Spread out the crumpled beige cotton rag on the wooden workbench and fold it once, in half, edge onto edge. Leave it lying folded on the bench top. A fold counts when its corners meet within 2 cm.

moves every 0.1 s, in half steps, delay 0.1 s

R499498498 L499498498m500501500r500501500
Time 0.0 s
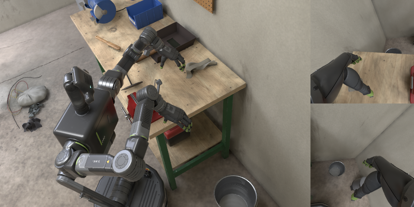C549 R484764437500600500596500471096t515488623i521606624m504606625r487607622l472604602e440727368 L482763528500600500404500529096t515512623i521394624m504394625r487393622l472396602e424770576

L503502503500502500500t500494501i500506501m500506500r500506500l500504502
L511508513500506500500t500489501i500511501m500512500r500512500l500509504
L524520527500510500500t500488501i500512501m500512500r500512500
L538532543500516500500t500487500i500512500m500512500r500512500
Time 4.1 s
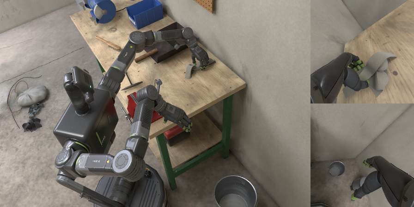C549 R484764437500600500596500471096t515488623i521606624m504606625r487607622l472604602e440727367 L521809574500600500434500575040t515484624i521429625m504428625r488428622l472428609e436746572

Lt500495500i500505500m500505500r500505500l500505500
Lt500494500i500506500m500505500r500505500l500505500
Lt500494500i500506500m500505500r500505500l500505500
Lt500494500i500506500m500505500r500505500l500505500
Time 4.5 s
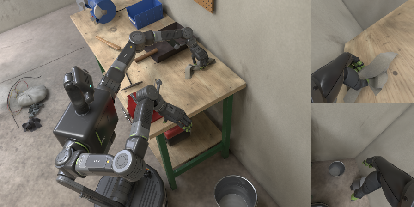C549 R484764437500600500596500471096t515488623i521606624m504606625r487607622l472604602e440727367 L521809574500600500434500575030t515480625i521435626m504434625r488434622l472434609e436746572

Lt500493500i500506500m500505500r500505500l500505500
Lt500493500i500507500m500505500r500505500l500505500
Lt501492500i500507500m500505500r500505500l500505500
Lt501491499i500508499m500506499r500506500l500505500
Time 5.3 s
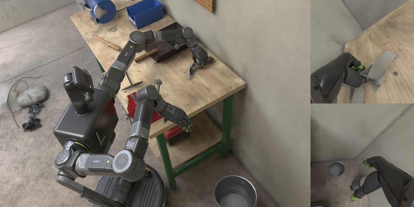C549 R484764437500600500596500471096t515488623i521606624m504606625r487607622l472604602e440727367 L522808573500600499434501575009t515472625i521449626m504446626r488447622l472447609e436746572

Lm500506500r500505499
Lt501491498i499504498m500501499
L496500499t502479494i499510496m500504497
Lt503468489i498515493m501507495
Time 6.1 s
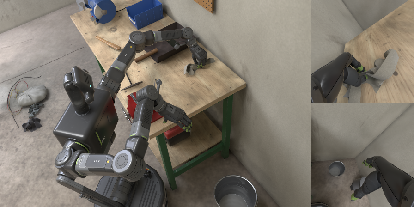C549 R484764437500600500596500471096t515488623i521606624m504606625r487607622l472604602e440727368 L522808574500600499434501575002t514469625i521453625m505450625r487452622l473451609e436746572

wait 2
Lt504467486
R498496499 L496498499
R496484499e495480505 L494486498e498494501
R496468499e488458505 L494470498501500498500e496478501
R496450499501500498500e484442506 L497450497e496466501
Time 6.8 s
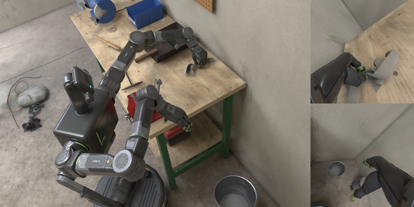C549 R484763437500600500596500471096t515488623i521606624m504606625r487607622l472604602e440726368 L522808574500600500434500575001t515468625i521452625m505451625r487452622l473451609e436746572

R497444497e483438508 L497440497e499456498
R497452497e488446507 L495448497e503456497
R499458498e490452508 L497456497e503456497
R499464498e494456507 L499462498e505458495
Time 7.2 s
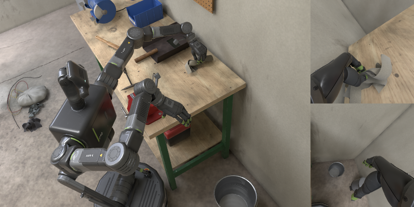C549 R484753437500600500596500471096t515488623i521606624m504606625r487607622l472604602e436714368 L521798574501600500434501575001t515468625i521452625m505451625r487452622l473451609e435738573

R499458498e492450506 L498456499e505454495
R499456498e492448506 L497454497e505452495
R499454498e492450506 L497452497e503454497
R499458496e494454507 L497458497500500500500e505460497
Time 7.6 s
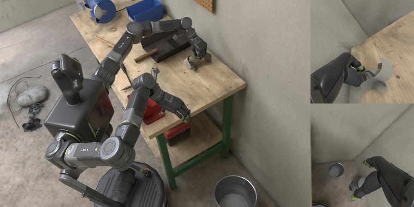C549 R484745437500600500596500471096t515488623i521606624m504606625r487607622l472604602e434705368 L522790574501600499434501575001t515468625i521452625m505451625r487452622l473451609e435729572

R499466498e497458505 L497466497e505464495
R499480498e498466506 L497478497e507470496
Le504486499
R499500498
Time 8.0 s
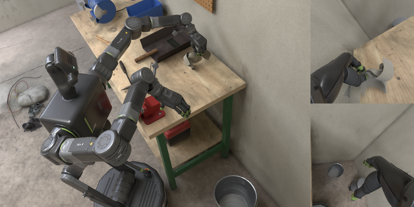C549 R484739437500600500596500471096t515488623i521606624m504606625r487607622l472604602e433696369 L521784573501600499434501575001t515468625i521452625m505451625r487452622l473451609e436721571

L496498499
L497496497500500500500
R496496499500500500500 L497494497
hold
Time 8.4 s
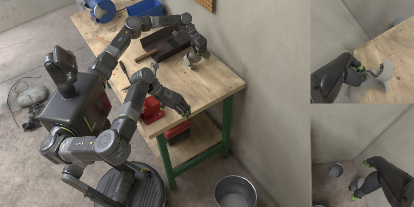C549 R485739437500600500596500471096t515488623i521606624m504606625r487607622l472604602e433696369 L522784574501600499434501575001t515468625i521452625m505451625r487452622l473451609e436721571

hold
R499496498
hold
hold
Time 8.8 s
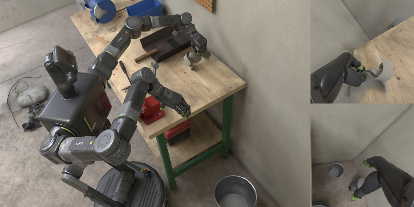C549 R485739437500600500596500471096t515488623i521606624m504606625r487607622l472604602e433696369 L522784573501600499434501575001t515468625i521452625m505451625r487452622l473451609e436721571

hold
hold
hold
hold
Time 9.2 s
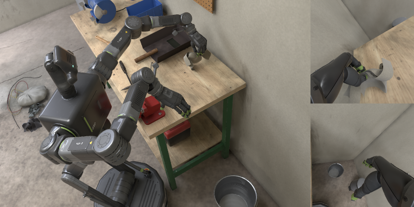C549 R485739437500600500596500471096t515488623i521606624m504606625r487607622l472604602e433696369 L522784573501600499434501575001t515468625i521452625m505451625r487452622l473451609e436721571

hold
R496500501504500501500
R492504506509502505500
R486508515519506507500e502506499
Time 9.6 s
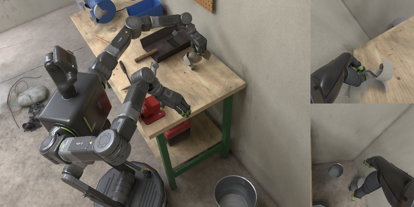C549 R485739437500600501596500471096t515488623i521606624m504606625r487607622l472604602e433696369 L522784573501600499434501575001t515468625i521452625m505451625r487452622l473451609e436721571

R481512524528508512500e501506496
R475516533537512516500e502510492
R470516542546516523500e503518488
R464512550554520529500e502520484
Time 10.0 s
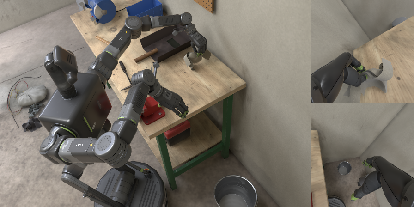C549 R481742442493598518594513467096t515488623i521606624m504606625r487607622l472604602e433698367 L522784573501600499434501575001t515468625i521452625m505451625r487452622l473451609e436721571

R458504557563526535500e501524480
R452494562569532543500e500524477
R450482563573540553500e500528477
R451468561577546562500e499534473
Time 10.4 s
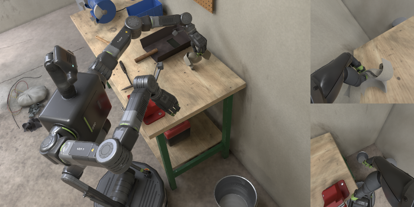C549 R473742455478579557580548464096t515488623i521606624m504606625r487607622l472604602e433702363 L522784573501600499434501575001t515468625i521452625m505451625r487452622l473451609e436721571

R455450558578550573500e499538473
R464434548579554583500e496538470
R476420537580558596500e494538469
R490410522579560608500e492544467
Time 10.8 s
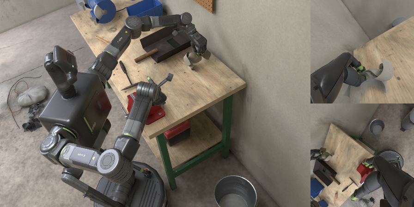C549 R464732469479526594534592482096t515488623i521606624m504606625r487607622l472604602e433709357 L522784573501600499434501575001t515468625i521452625m505451625r487452622l473451609e436721571

R507406504576558618500e490546466
R524410486576554628500e488544468
R544416468575552638500
R557432451572546641500
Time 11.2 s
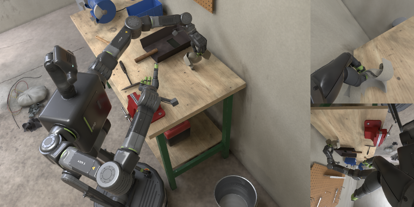C549 R467712471522474594459585534096t515488623i521606624m504606625r487607622l472604602e430717350 L522784573501600499434501575001t515468625i521452625m505451625r487452622l473451609e436721571

R565448436573542646500
R572468426574536648500
R574490418576530649500
R570512417575526644500
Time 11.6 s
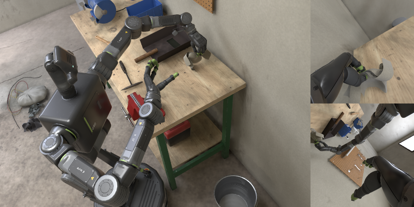C549 R482702459573485567432495573096t515488623i521606624m504606625r487607622l472604602e427725343 L521784573501600499434501575001t515468625i521452625m505451625r487452622l473451609e436721571

R564532416576524642500
R553546419574522634500
R543560423573522629500
R532568428569522620500e476534481
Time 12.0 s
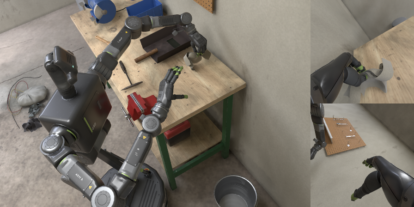C549 R496709443575532558492417556096t515488623i521606624m504606625r487607622l472604602e422733337 L522784573501600499434501575001t515468625i521452625m505451625r487452622l473451609e436721571

R521574435565522613500e473528478
R511574443561522603500e477522484
R501572451555520595500e479522486
R495568457550520586500e479524486
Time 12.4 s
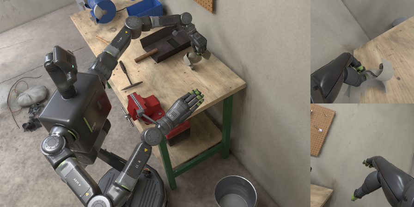C549 R500724430548554569566426512096t515488623i521606624m504606625r487607622l472604602e416739333 L522784573501600499434501575001t515468625i521452625m505451625r487452622l473451609e436721571

R489560464542518575500e482516489
R485556469536518566500e482516489
R484548475529516555500e488508493
R484536481522512543500
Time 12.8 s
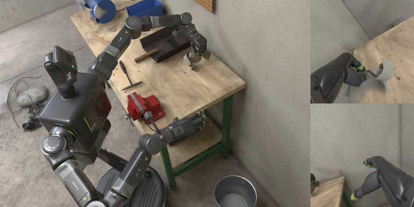C549 R498738423528551581595472485096t515488623i521606624m504606625r487607622l472604602e412743330 L521784573501600499434501575001t515468625i521452625m505451625r487452622l473451609e436721571

R485528486516508533500
R490518491511506522500
R493508494505504512500
hold
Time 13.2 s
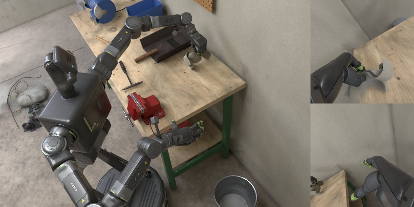C549 R496744421522547585597498476096t515488623i521606624m504606625r487607622l472604602e410745329 L521784573501600499434501575001t515468625i521452625m505451625r487452622l473451609e436721571

hold
hold
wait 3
R495496497
hold
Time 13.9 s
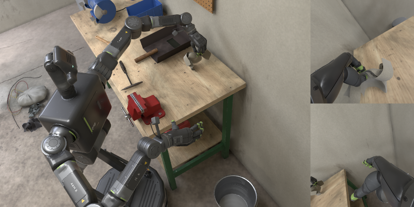C549 R496744421521547586597500476096t515488623i521606624m504606625r487607622l472604602e410745329 L521784573501600499434501575001t515468625i521452625m505451625r487452622l473451609e436721571

hold
hold
Rt500502501i500498501m500498500r500498500l500499501 L497490487500502500500
Rt500507501i500493501m500492500r500492500l500495503 L497480472501506498500
Rt500511501i500489501m500488500r500488500l500492504 L495466449501510496500
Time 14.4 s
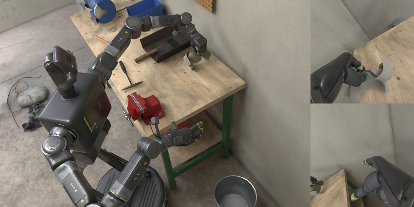C549 R495744420521547586597500476096t515488623i521605624m504606625r487606622l472604602e410744329 L521784573501600499434501576001t515468625i521452625m505451625r487452622l473451609e436721571

Rt500512500i500487500m500488500r500488500l501492504 L494454428501514496500
Rt500512500i500489500m500488500r500488500l501492504 L492440407502518494500
Rt500512500i500488500m500488500r500488500l500492503 L492432392502522494500
Rt500514500i500488500m500488500r500488500l500491502 L491428386502522492500
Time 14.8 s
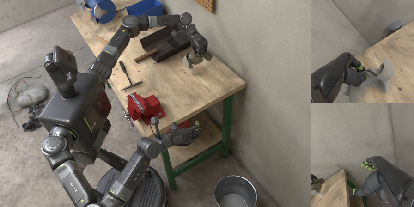C549 R495744420521547586597500476073t515503624i521590625m504591625r488591622l473595607e410744329 L521776560503600500442502581001t515468625i521452625m505451625r487452622l473451609e432719573

R498498499t500506500i500494500r500493500l500492501 L494428384502522494500
Rt500508500i500497500m500499500r500495500l500492500 L494428384502522492500
Rt499500500i500498500m500498500r500498500l500499500 L492428382502524492500
R499498498502500501500t500503500i500496500m500496500r500497500l500496500 L492430382502524492500
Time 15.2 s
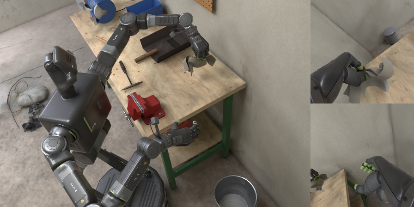C549 R495744421521547586597500476051t515514624i521580625m504580625r488580622l473583609e410745329 L521762537508600501455503589001t515468625i521452625m505451625r487452622l473451609e433714572

Rt501507499i500495499m500497499 L494436383502524494500
Rt502519497i500490499m500495499 L495444379502524494500
R496498499t500501500i500499500m500499500 L498450375502524492500
Rt499494501i500503501 L499456371502526492500
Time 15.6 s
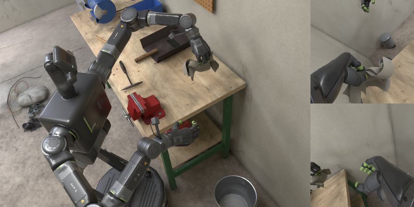C549 R495744420521547586597500476037t516523623i521573625m504577625r488577622l473579609e410745329 L520750514513599501470503595001t515468625i521452625m505451625r487452622l473451609e439704566

L501464374502526492500
Ri500502500 L500468369500526492500
L502472370500524492500
L502472370500524492500
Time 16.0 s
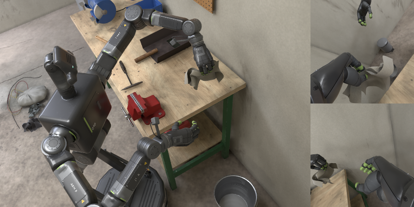C549 R495744420521547586597500476043t515518624i521576626m504576625r488577622l472579609e410745329 L521742489518598500488502599001t516467625i521451625m505451625r487452622l473451609e448695554

L501472372502524492500
L500474384502524492500e544494427
L499478402502520492500e538502436
L500484432500514494500
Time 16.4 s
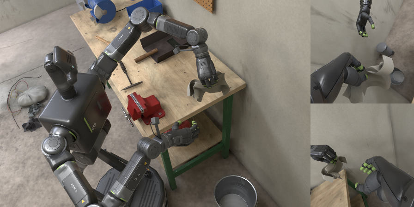C549 R495744420521547586597500476044t515518624i521576625m504576625r488577622l472579609e410745329 L523737463523597499505500600001t516467625i521451625m505451625r487452622l473451609e457690538

L498488454499510496500
L497492479
L498496493
hold
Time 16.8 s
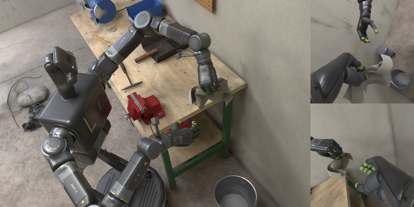C549 R495744420521547586597500476044t515518624i521576625m504576625r488577622l472579609e410745329 L523735453525597497512500599001t516467625i521451625m505451625r487452622l473451609e461691531

hold
hold
hold
hold
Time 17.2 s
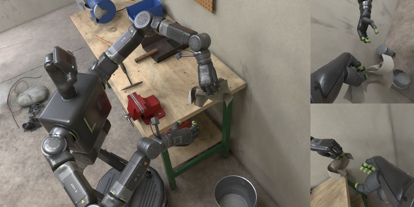C549 R495744420521547586597500476044t515518624i521576625m504576625r488577622l472579609e410745329 L523735453526597497512500599001t516467625i521451625m505451625r487452622l473451609e461691531

L496496501
hold
L496496501
hold
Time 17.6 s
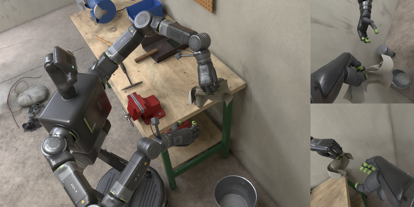C549 R495744420521547586597500476044t515518624i521576625m504576625r488577622l472579609e410745329 L523735453526597497512500599001t516467625i521451625m505451625r487452622l473451609e461691531

hold
hold
E499498
E494482
